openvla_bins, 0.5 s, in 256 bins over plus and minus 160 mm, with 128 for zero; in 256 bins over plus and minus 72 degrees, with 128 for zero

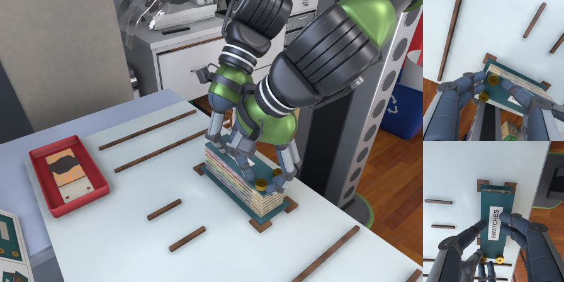R 37 2 563, 3 80 60, 69 -45 57, 20, tips 0 -19 146, 12 18 146, -12 18 146. L 84 61 492, 5 81 59, -84 -28 46, 27, tips 0 23 145, 12 -22 147, -12 -22 147. Base. Camera 446, -3 -80 -60

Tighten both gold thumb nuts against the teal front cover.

128 128 128 128 128 128 40 128 128 128 128 128 128 128 128 128 130 130 131 128 134 132 56 128 128 128 128 128 128 128 128 128 128 128 128
